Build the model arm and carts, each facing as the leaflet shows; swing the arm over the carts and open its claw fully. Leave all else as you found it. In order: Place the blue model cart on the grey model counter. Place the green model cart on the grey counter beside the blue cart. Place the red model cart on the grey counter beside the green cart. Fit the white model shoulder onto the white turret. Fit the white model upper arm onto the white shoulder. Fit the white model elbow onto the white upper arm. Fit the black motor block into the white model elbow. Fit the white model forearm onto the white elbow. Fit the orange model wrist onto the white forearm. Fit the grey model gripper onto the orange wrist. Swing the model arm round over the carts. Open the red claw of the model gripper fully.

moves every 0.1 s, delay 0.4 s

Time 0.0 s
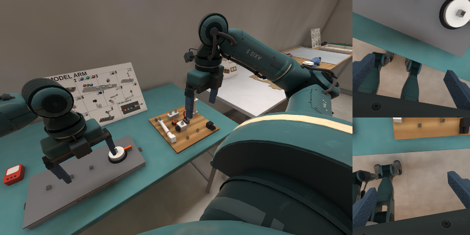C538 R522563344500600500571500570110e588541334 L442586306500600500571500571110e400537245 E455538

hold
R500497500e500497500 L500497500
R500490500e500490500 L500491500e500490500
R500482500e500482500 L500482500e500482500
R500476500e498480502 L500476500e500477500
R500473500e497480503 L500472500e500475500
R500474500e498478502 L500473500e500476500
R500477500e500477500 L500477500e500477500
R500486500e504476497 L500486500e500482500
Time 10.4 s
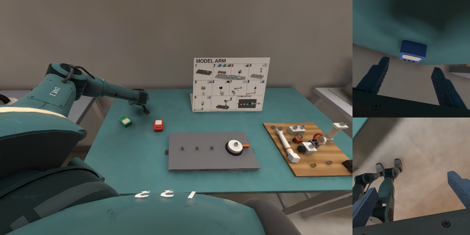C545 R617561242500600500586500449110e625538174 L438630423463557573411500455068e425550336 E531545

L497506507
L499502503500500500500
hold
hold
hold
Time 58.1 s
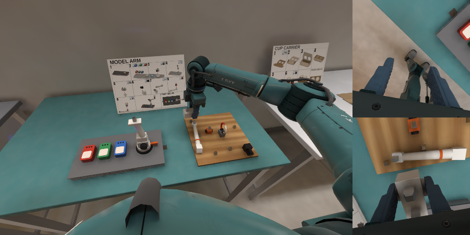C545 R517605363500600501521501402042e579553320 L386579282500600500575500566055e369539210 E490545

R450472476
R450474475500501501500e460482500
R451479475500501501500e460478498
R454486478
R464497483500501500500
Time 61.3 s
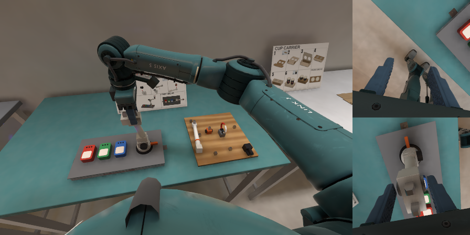C545 R464584337499600500518500402051e537541322 L386579282500600500575500566055e369539210 E490545

R562518499499476500500
R561522499499477499500
R560524499500478499500
R559525499500480499500
R559526499500480500500
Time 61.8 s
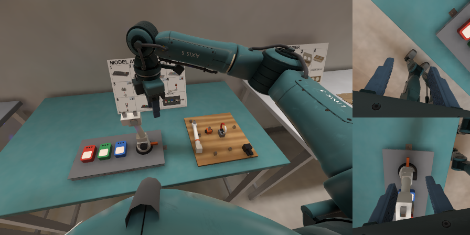C545 R485580337499600500548501412046e556537324 L386580282500600500575500566055e369539210 E490545

R559527499499480500500
R560527500500480499500
R559528500500480499500
R558528500500480499500
R557529499500480500500
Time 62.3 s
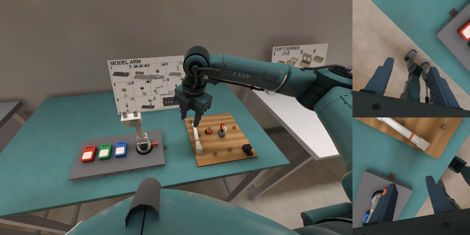C545 R517592337499600500577501437046e586544319 L386580282500600500575500566055e369539210 E490545

R557530499500480500500
R557529500500480499500
R556527501500479499500
R556527501500478500500
R553527501500478500500
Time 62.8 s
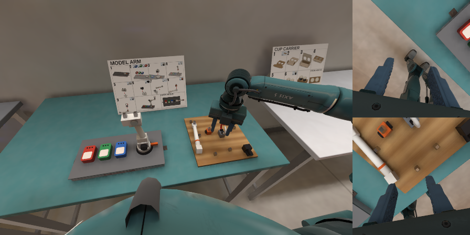C545 R547607337499600500595501468046e611548302 L386580282500600500575500566055e369539210 E490545

R544525501500480499500
R533522501500483499500
R518513500500490500500
hold
R500500500
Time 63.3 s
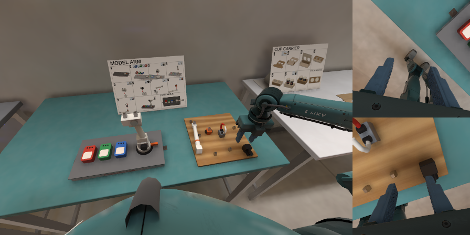C545 R575622338500600500600500505046e624548285 L386580282500600500575500566055e369539210 E490545

hold
hold
R500500500
R500504500
R500512500
R500519500
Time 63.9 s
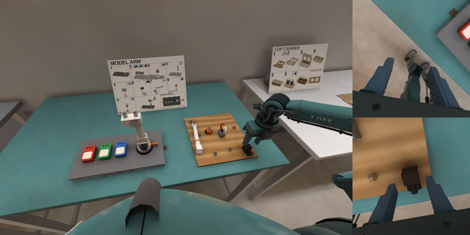C545 R582626338500600500599500517046e626548282 L386580282500600500575500566055e369539210 E490545

R500521500
R500520500
R500516500
R500511500500500500482
hold
R500501500
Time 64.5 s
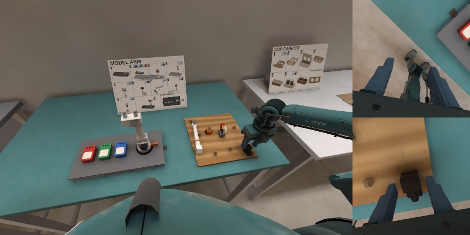C545 R582633338500600499599500517046e625550283 L386580282500600500575500566055e369539210 E490545

hold
hold
hold
R501496500500500500497
R501490500
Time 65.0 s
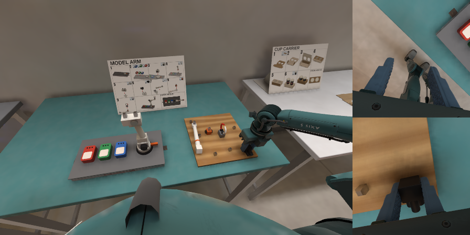C545 R582638338500600499599500517030e624552284 L386580282500600500575500566055e369539210 E490545

R500483500
R499479500
R493474500500503499500
R481467500500509500500
R469463500500514500500
R460460500500517500500
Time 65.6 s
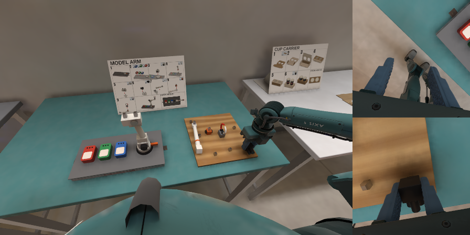C545 R582633338500600500599500517030e625550283 L386580282500600500575500566055e369539210 E490545

R454462500500518500500
R449463499500518500500
R448467498500518500500e477497532
R447469498500518500500
R447471499499518500500
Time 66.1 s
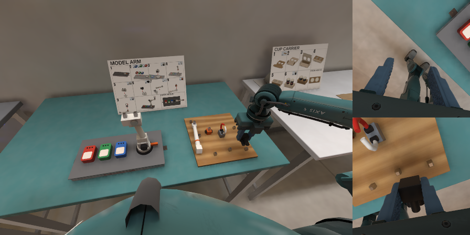C545 R568615338500600500600500496030e624548286 L386580282500600500575500566055e369539210 E490545

R445472500499519500500
R445474501500518501500
R444476500500518501500
R443477499500518500500
R442477500500518500500
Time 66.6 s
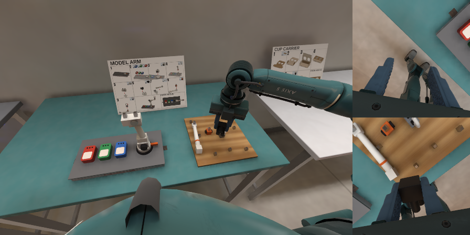C545 R541598337501600500593499464030e610547303 L386580282500600500575500566055e369539210 E490545

R442477500501519500500e446485522
R442478499501519501500
R443480498500519501500e448479512 Le500500501
R443482499500519501500e448475507
R443484500500519500500 Le500500500
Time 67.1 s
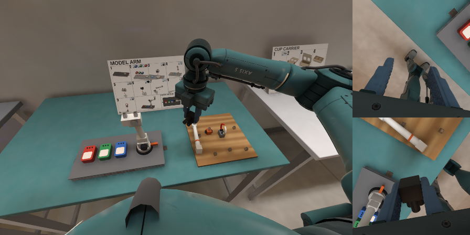C545 R511585337500600499577499436030e586544319 L386580282500600500575500566055e369539210 E490545

R442485500500520500500
R443488500501521501500
R446494500501521501500
R454499500501519501500
R467507500500516501500
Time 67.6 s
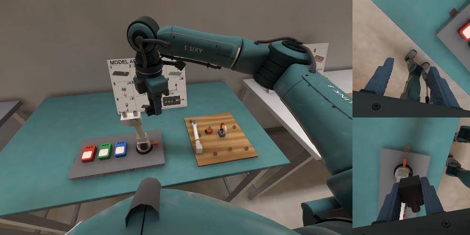C545 R481575336501600499550499414030e557533324 L386580282500600500575500566055e369539210 E490545

R482510501500510501500
R493507501501505500500
R498502501501501500500
hold
hold
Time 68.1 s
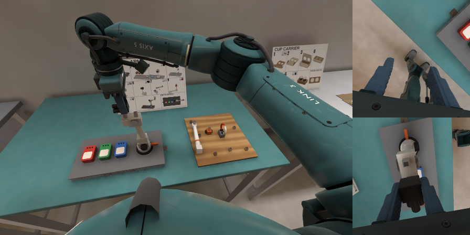C545 R458575335500600499519500402030e532530319 L386580282500600500575500566055e369539210 E490545

R500502500500500501500
R499504500
R500506500
R500507500
R500508500
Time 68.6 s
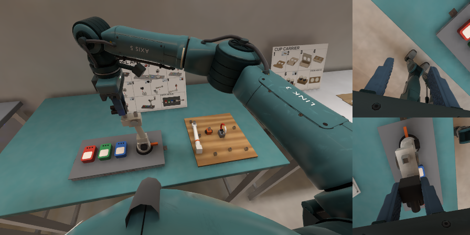C545 R457576336500600500517500402030e529531319 L386580282500600500575500566055e369539210 E490545

R500509500
R500509500
R500508500
R499506500
hold
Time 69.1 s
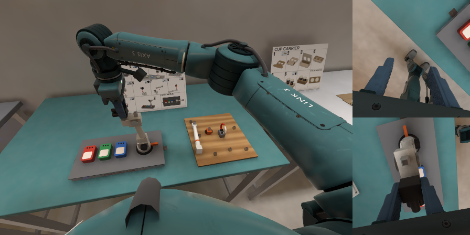C545 R457580335499600500517500402030e530533319 L386580282500600500575500566055e369539210 E490545

R500501500
hold
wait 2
R500500500500500500509
R499498500
R499492499
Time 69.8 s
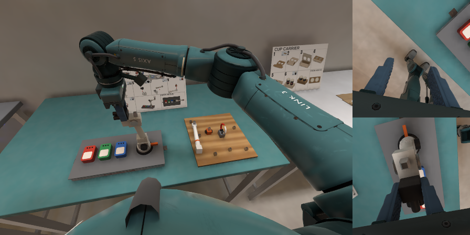C545 R457583335499600500517500402030e530534319 L386580282500600500575500566055e369539210 E490545

R501483499500499500500
R508475499499494500500
R517472500497487500500
R534482501495477501500
R549497502493470501503
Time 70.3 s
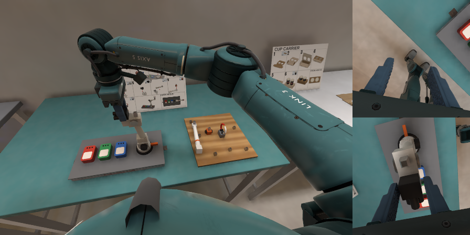C545 R456580335499600500517500402039e530534319 L386580282500600500575500566055e369539210 E490545

R556510503493468501500
R555518502493469502500
R553524502494470503500
R551528501494472503500
R552531501494473503500
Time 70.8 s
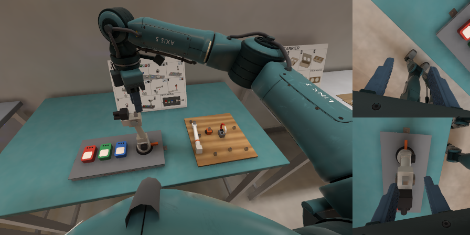C545 R472572336499600493551494414042e542531322 L386580282500600500575500566055e369539210 E490545

R551533501494474503500
R548536502494475504500
R544540502495476504500
R540543502495478504500
R536546502495479504500
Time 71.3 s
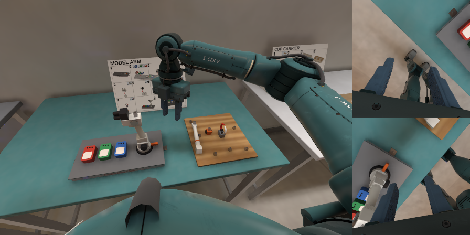C545 R500586337500598482587491451042e568541324 L386580282500600500575500566055e369539210 E490545

R530549503496481505500
R523551502497483504500
R514544501498489503500
R507535500499494501500
R503519500
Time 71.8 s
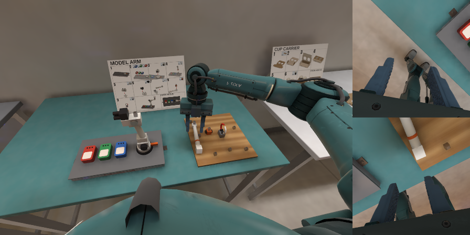C545 R521608338501596474599496491042e585552318 L386580282500600500575500566055e369539210 E490545

R500507500500499500500
hold
hold
R500499500
hold
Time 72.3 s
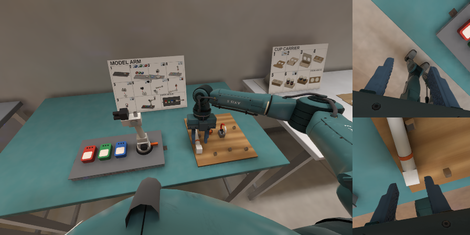C545 R527625339502596471600499505042e588560315 L386580282500600500575500566055e369539210 E490545

hold
R500499500
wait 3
R500508498
R501516496
R501521494
R500520495
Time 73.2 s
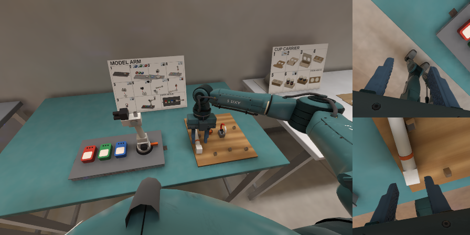C545 R526625339502596471600500505042e588560315 L386580282500600500575500566055e369539210 E490545

R500519495
R500514497501500500482
R500507498
R500502499
R500500500
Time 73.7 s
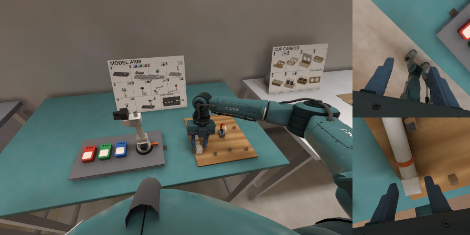C545 R527633336502596471600499505042e588563314 L386580282500600500575500566055e369539210 E490545

R500499500
R500494500
R500488500500500500497
R499483500
R498479500500502500500
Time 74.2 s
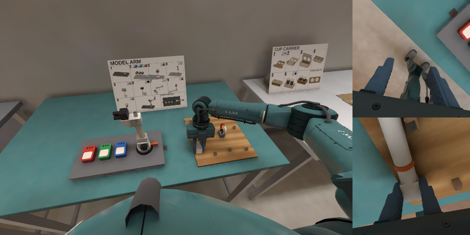C545 R527636336502596472600499505026e588565313 L386580282500600500575500566055e369539210 E490545

R491471500501508500500
R482463500503515500500
R472457500504521500500
R466455501505524499500
R462455502505525499500
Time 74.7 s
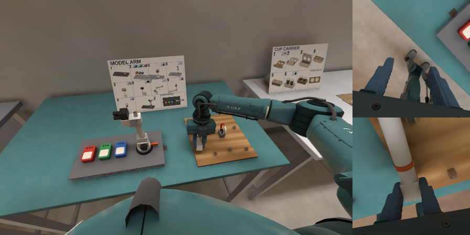C545 R526628336501596472600499503026e589562314 L386580282500600500575500566055e369539210 E490545

R459456503505526498500
R458458502505526498500
R457458501505526498500
R457459500504526497500
R455460501504527497500
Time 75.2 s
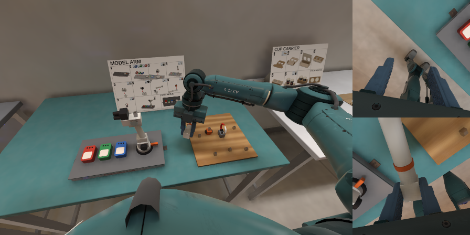C545 R510606336493598481593500464026e585555317 L386580282500600500575500566055e369539210 E490545

R453462502504529496500
R454466503504530495500
R454471503503531495500
R458479502503530495500
R470492501503525495500
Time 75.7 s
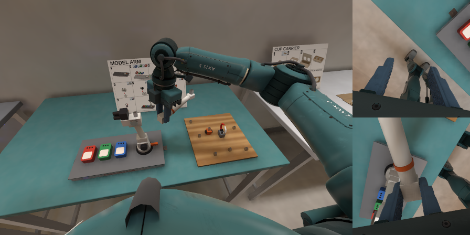C545 R487585336492599493567500425026e566545324 L386580282500600500575500566055e369539210 E490545

R482503500502517497500
R492506501501509499500
hold
hold
hold
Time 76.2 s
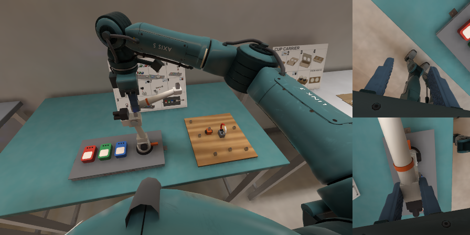C545 R467574337500600500522500402026e541534322 L386580282500600500575500566055e369539210 E490545

hold
hold
R500501500
hold
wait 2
R501501500500500499500
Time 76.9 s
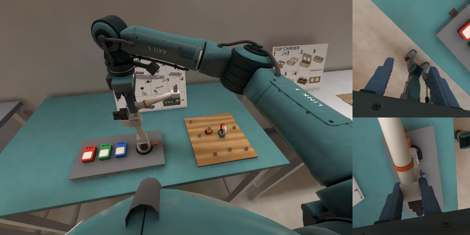C545 R466576337500600501517501402026e538534322 L386580282500600500575500566055e369539210 E490545

R502502500499500498500
R501505500
R501508499
R500509499
R500509500
R500509500
R500509500
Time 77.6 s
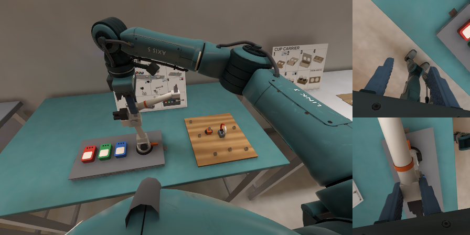C545 R466577337502600500517499402026e537534322 L386580282500600500575500566055e369539210 E490545

R500506500
R500503500
hold
R501502500
hold
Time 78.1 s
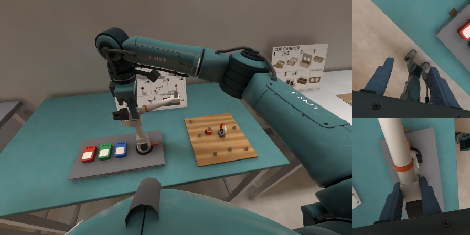C545 R466582337502600500518499402026e538537322 L386580282500600500575500566055e369539210 E490545

hold
hold
R500501500500500500509
R500499500
R500492500
R500484502
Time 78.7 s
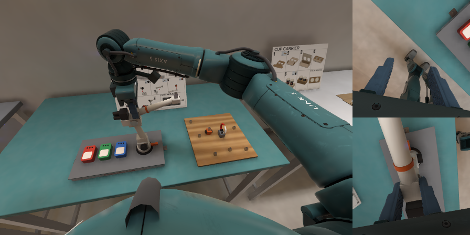C545 R466582337501600500518500402026e538537322 L386580282500600500575500566055e369539210 E490545

R503474509
R507469518
R521474531
R534485539500500500505
R546499540
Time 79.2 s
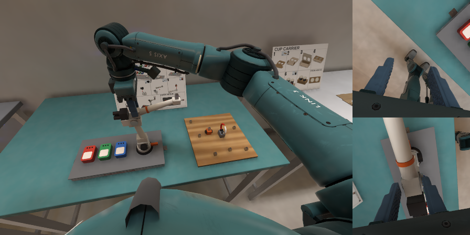C545 R466578338501600500518500402035e538535322 L386580282500600500575500566055e369539210 E490545

R549510534500501500500
R551520528
R550525524
R549528520500500501500
R550529518
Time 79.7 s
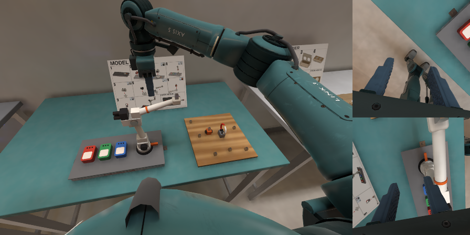C545 R481570355501600500517500402040e545530323 L386580282500600500575500566055e369539210 E490545

R550532515500501500500
R549535512
R547538508
R545540505
R542542502500501500500
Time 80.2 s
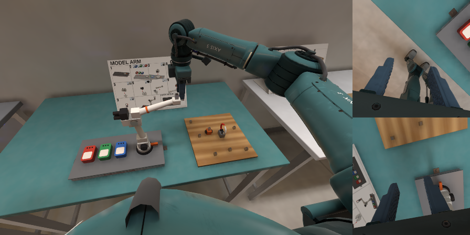C545 R508583366500600500516500401040e566537324 L386580282500600500575500566055e369539210 E490545

R541544499
R536547493
R528547486500500501500
R518541482
R509530483
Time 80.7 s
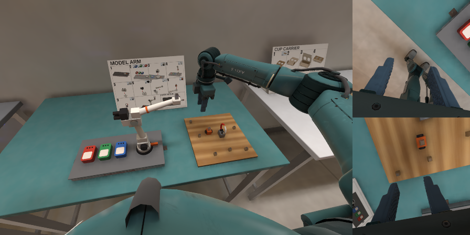C545 R531604370500600500515500401040e584547319 L386580282500600500575500566055e369539210 E490545

R503517489
hold
hold
hold
R499509500500501500500
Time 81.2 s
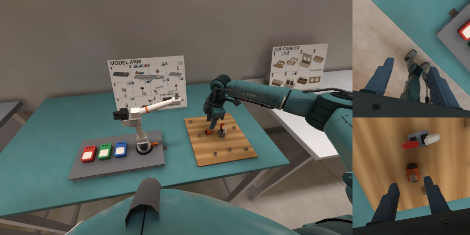C545 R542624363499600500515500401040e595555312 L386580282500600500575500566055e369539210 E490545

R499518500
R500525499
R500525500
R500522500
R500516500500500500483
R500509500
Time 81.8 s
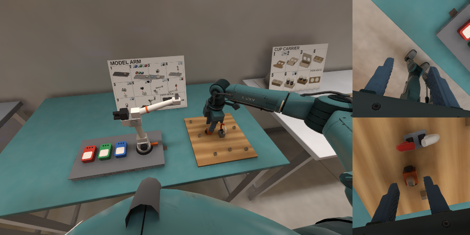C545 R542628362499600500514500401040e595558312 L386580282500600500575500566055e369539210 E490545

hold
hold
R500499500501500500497
R500493500
R499487501500500500500
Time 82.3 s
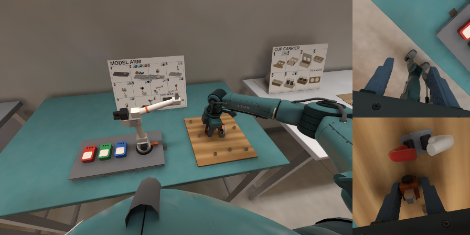C545 R542638362500600499514499401027e593562312 L386580282500600500575500566055e369539210 E490545

R499482501500500500496
R500479500500500500508
R499468499
R499458498
R497448498499496500500
